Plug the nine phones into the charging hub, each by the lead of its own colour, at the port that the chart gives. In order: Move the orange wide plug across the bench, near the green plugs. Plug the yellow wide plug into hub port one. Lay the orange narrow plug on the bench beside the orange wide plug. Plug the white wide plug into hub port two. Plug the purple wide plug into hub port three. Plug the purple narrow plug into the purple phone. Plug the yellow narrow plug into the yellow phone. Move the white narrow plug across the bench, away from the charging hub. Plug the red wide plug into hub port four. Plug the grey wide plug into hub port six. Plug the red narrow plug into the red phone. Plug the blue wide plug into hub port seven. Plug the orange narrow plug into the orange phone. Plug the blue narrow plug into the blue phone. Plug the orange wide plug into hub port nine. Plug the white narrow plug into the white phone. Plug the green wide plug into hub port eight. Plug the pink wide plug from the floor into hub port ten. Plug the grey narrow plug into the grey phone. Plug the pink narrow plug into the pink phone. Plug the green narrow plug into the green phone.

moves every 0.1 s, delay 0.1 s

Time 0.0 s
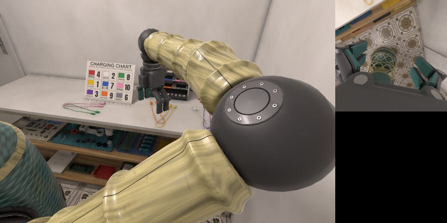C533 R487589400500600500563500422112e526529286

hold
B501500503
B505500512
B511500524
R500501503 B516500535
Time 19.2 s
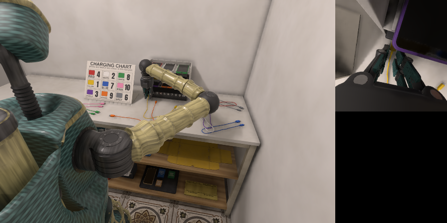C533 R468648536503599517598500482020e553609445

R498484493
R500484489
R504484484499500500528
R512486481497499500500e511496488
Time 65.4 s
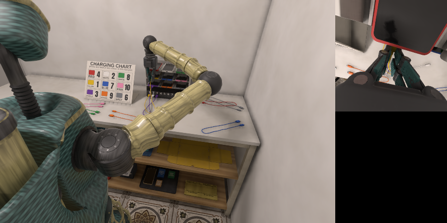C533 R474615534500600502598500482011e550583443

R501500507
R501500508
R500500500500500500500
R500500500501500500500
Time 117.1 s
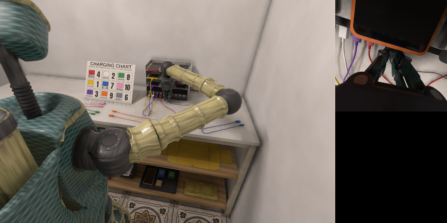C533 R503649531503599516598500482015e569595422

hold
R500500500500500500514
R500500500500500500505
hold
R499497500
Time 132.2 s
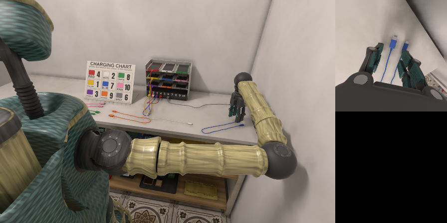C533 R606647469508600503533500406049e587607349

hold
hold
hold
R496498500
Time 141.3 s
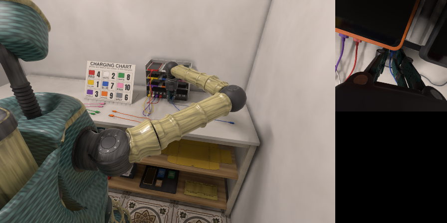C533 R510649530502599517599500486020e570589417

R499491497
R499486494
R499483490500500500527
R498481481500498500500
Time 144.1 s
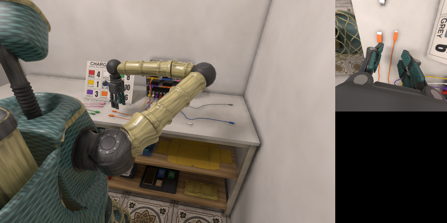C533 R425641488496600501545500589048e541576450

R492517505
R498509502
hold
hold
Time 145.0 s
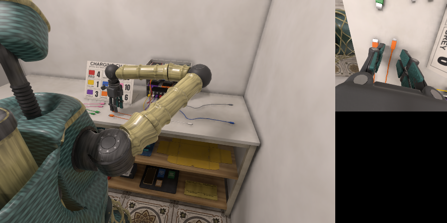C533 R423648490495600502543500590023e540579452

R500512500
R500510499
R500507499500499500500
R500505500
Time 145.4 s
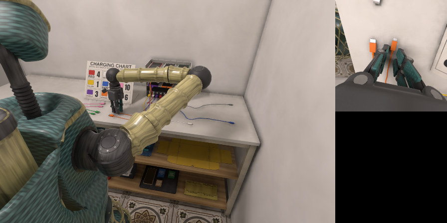C533 R423653490496600502543500590022e540581453

R499503501
R499503501500500500490
R499503501500500500490
R499502501500500500490
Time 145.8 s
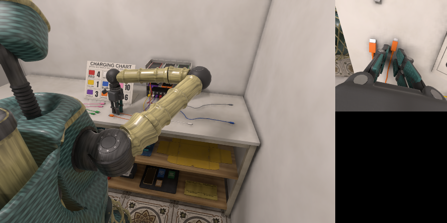C533 R423653490496600502542500591022e539581453

hold
hold
R500502500501500501490
R500502500501500501496
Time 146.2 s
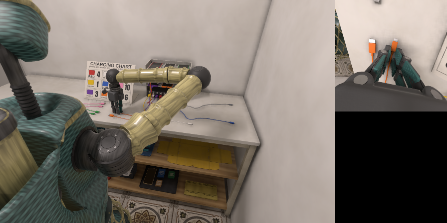C533 R423653490496600502542500591012e539581453

hold
R500500500
R501491499500501500500
R504479498500502500490e505493494
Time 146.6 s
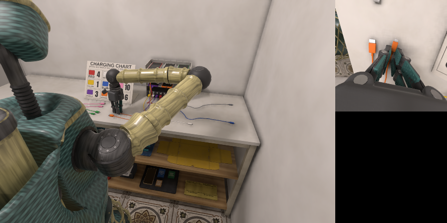C533 R423653490496600502542500591012e540580453

R508466496500504500500
R512460495500507500500
R516458493500510500500
R521461491500512500500
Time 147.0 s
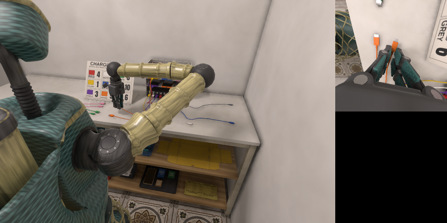C533 R428638488495600503550499587011e545573445

R527463491500513501500
R532465491500514501500
R536468491500515500500
R538472492500516500500e526497467
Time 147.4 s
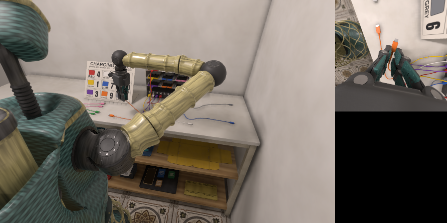C533 R440622483495600505567500575011e555567431

R541476494500517500500
R543480495500517500500
R545484498500518500500
R546488502500518500500
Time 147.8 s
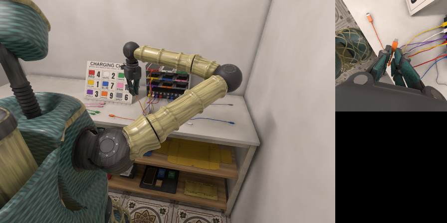C533 R458612480495600507583500556011e566568415

R546496507500518500500
R545503512501518499500
R542508519501518499500
R539512525501518500500e509515489
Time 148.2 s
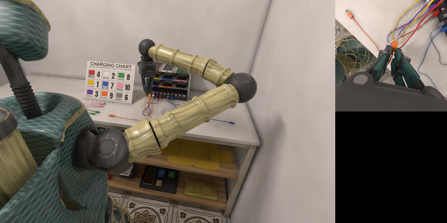C533 R478611483497600509595500531011e573573403

R534516530501517500500
R529519534501516499500
R522519537501515499500
R516519540502514499500
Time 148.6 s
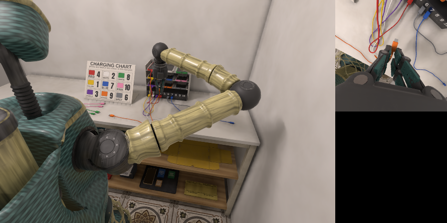C533 R493618496499600510600501506011e574577404

R510520543502513499500
R505519544502512499500
R501518542501510499500e486503528
R499515537501507500500
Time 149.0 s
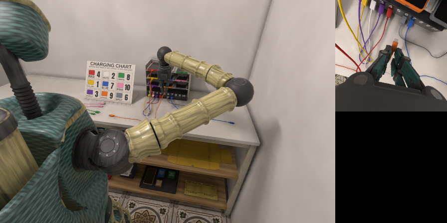C533 R498626514501599511599500487011e569578414

R500511529501504500500
R501507521
R499504512
R499502504
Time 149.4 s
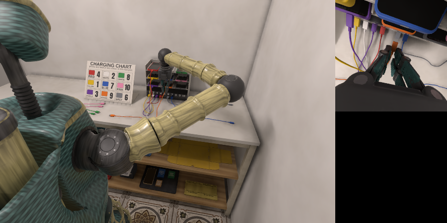C533 R499630525502599511598500482011e566578420

hold
hold
hold
R499500502
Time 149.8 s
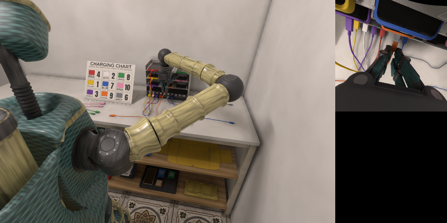C533 R499630526502599512598500482011e566578420

R499500505
R499500506
R500500505
R501499505
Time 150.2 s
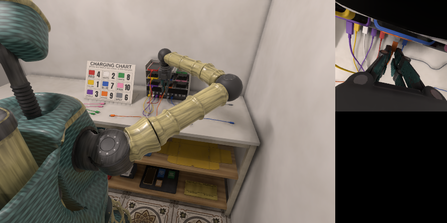C533 R499631528502599511598500482011e565578422

R501499505
R500499505
R500499505
R501499506
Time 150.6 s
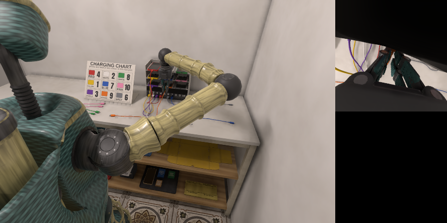C533 R499631529502599510598500482011e564578423

R501499508
R501500508
R500500500500500500500
R500500500501500500500
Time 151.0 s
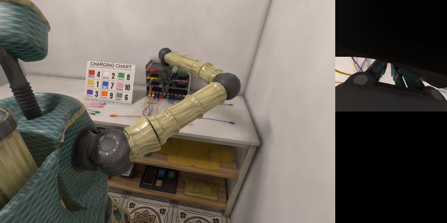C533 R499631530502599510598500482011e564578424

hold
hold
hold
hold
R500500501501500500514
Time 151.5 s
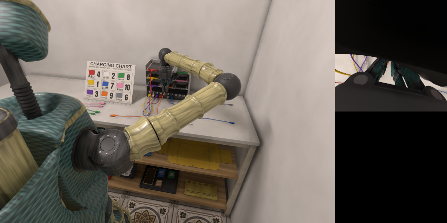C533 R499631530502599511598500482011e564578423

R501499500501500500505
R501496499
R500492497
R499487495
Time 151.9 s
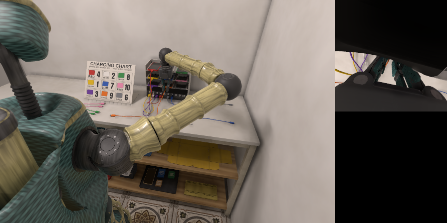C533 R500629530502599512598500482016e565577422

R500484493
R504485488500501500500
R511489482500503500532
R523495477499507500500
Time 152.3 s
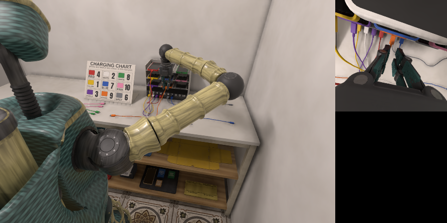C533 R502623524502599512598500480021e567576417

R533501475499512500500
R540504476499516500500
R543505477498519500500
R545506478498522500500e517513469
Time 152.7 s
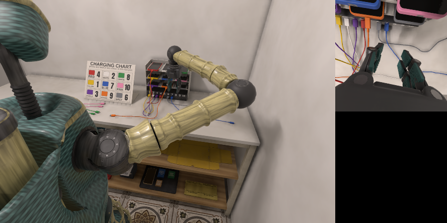C533 R518625513504599510591500458049e575579403

R545507477498523500500e516515469
R545508475498525501500
R545508474499526501500
R545508475499527501500
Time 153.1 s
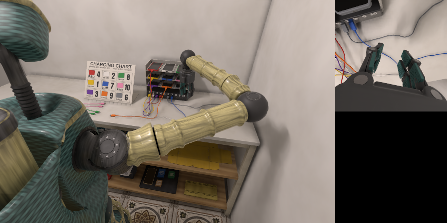C533 R538628502505600506569501428048e581585388

R545509477498528501500
R545509478498528501500
R544508477499527501500
R543508476499526501500
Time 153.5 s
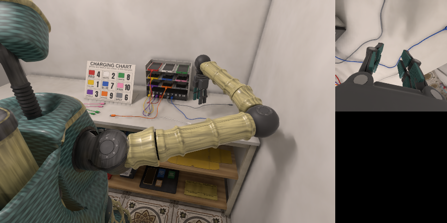C533 R557632491505600502534501406049e585592374

R543507478499526501500
R544507479500525501500
R544508477500523501500
R544509476499521501500
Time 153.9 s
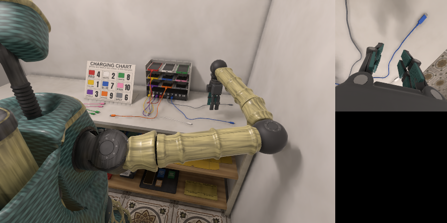C533 R577636480502600501496501400049e587598362

R542510477499518500500
R536513480500515500500
R528515483500511500500
R518516489500506499500
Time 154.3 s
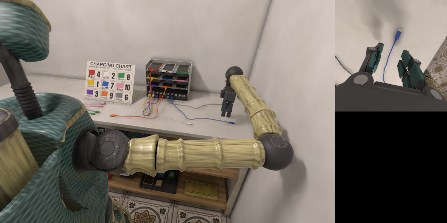C533 R593642471501600500473500404049e587604352

R508514495500502499500
R501507499
hold
hold
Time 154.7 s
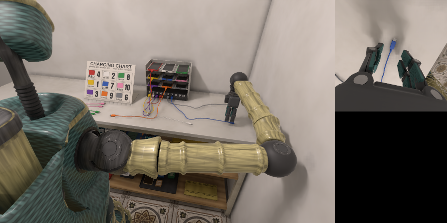C533 R596646469501600500471500404049e587606351

R496498500
hold
R497499500
R496499500
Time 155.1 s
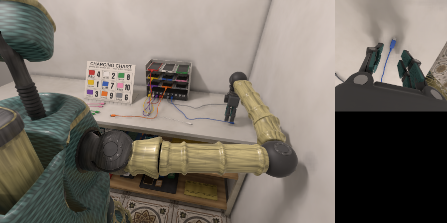C533 R595646469502600500471500404049e587605351

hold
hold
hold
hold
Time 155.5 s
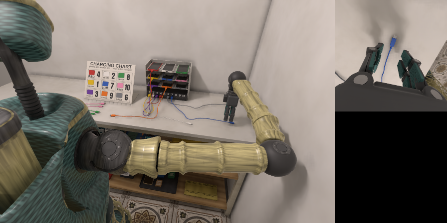C533 R594645469502600500471500404049e587606351

R503506501500503500472
R505511501500505500500
R505514501500504500500
R503516501500502500500
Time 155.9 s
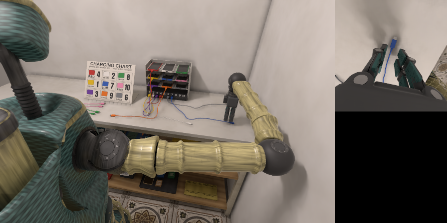C533 R595649470502600499467500406020e587606351

R502514501500501500500
R501511500
R500507500
R499506499500500500488
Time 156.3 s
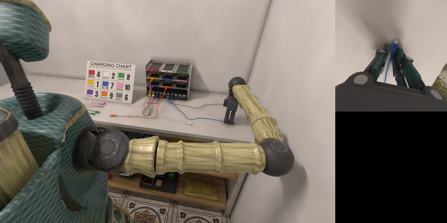C533 R596653470501600500466500406020e587606351

hold
hold
hold
R499504501
R496496502
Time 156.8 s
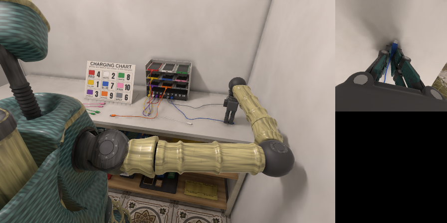C533 R596654470501600500466500406012e587607351

R491486505500499499490
R479476510500494499500
R467473514500489500500
R459476518500485500500
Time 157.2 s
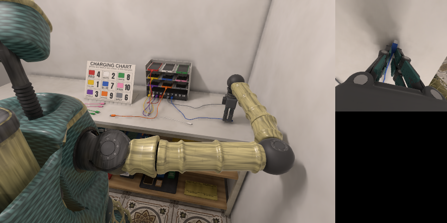C533 R591647473502600500472500404011e587603355

R456480519500483500500
R454482519500481500500e498490522
R454484519500479500500
R456486519500477500500
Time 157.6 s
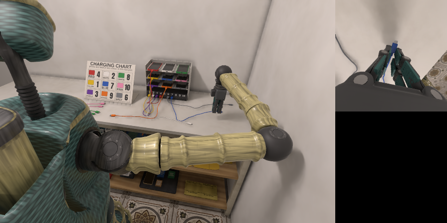C533 R573639482502600500498500400011e586597366

R458486519500476500500
R460487519500475500500
R462487519500475501500
R463487519500474501500
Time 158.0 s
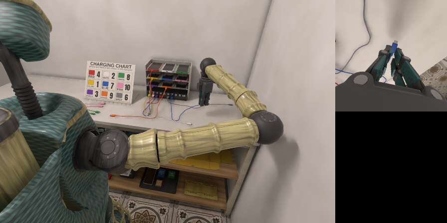C533 R553632491503600501535500406011e584590377

R463488519500474501500e492489527
R459487519500474500500
R456486519501475500500
R456485519501476500500
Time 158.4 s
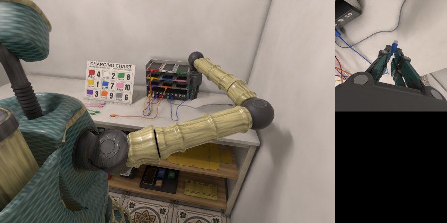C533 R537627500502600501568500427011e580584390

R457486519500476500500
R458487519500477500500
R457487519501479500500
R458486519501481500500
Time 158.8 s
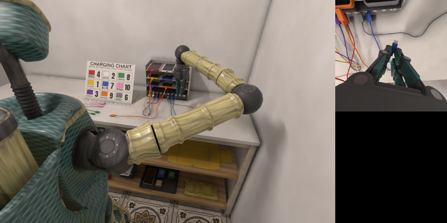C533 R519621509502600502589500455011e574577404

R459487521500482500500e480490534
R464490525500485500500
R472493526500489500500
R483497522501494501500
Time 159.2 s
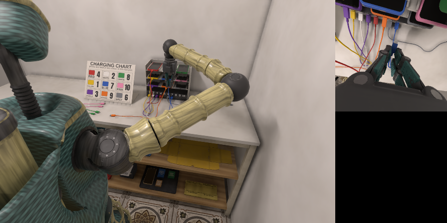C533 R502616520501600502598499479011e565572419

R492501518
R498502510
R499500503
hold
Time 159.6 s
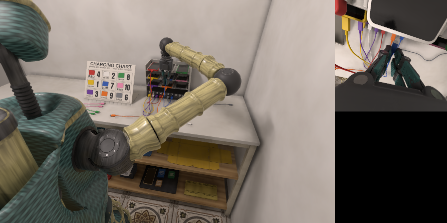C533 R500617526500600503598500482011e563572423

hold
hold
hold
R501500500
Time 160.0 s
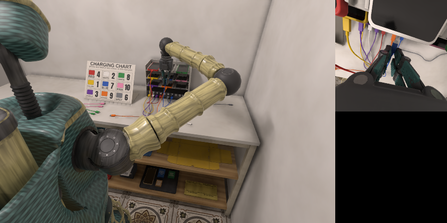C533 R499616526500600503598500482011e563572423

R502500500
hold
hold
hold
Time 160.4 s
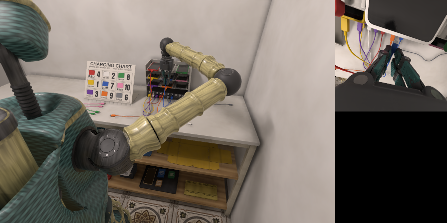C533 R500616526500600503598500482011e563572423

R499499500
R498498502
R497498504
R496498505
R497499505
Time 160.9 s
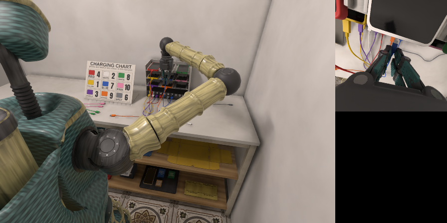C533 R499616527500600503598500482011e562572424

R498499505
R500500505
R500500504
R500500504
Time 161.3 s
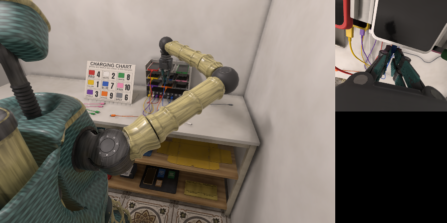C533 R499616530500600503598500482011e561572425

R500500505
R501499506
R501499507
R501500508
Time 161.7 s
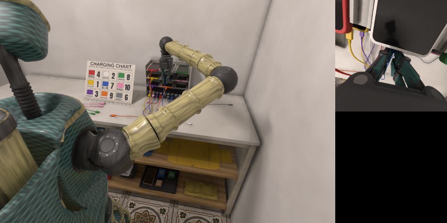C533 R499616531500600502598500482011e560571427

R501500507
R500500500501500500500
hold
hold
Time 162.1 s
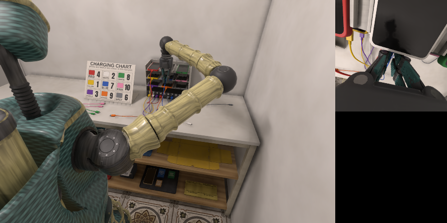C533 R499616531500600502598501482011e560571426

hold
hold
hold
R500500501501500499515
R501499501501500499506
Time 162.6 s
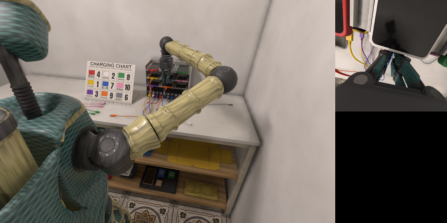C533 R499616531500600503598501482011e560571426

R501496499
R500491497
R498487495
R497484492500500500531
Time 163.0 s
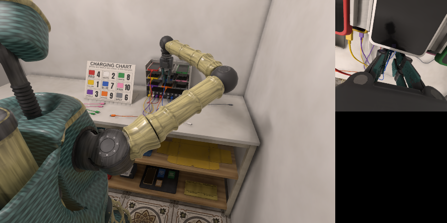C533 R500613531501600503598500482017e560570425

R496483481500498500500
R495483469500496500500
R491484459500491500500
R485487452500487500500
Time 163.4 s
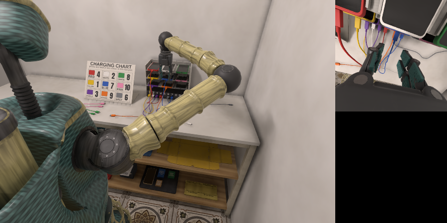C533 R498606521500600504599500487048e564568418

R480492450500484500500
R477497450500481500500
R472503452500479500500e509506487
R467509456500478500500
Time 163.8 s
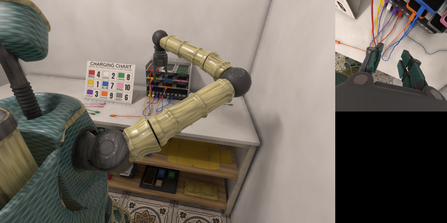C533 R488603500500600506599499512049e569569409

R462513461500477501500
R459516467500476501500
R456520471500475501500
R454524475500475501500
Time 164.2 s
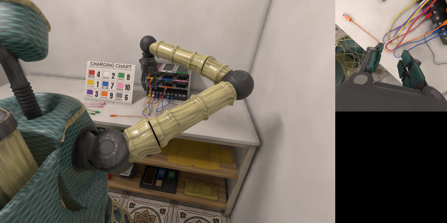C533 R471610484498600507589499546048e568569411

R453526481500476501500
R453528486500476501500e484506531
R453530492499477502500
R453532496500479502500
